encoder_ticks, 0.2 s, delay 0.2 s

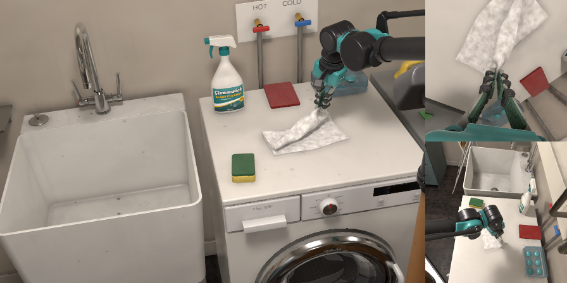R joints -69 29 111 -1 77 77, 482 650 937, 9 21 -97, 13 97 22, 5. Camera -796 -5 1854, 61 53 -59, 60 -79 -9
1266,2373,3315,2040,2919,2926,5

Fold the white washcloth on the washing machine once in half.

1261,2316,3387,2003,2864,3133,0
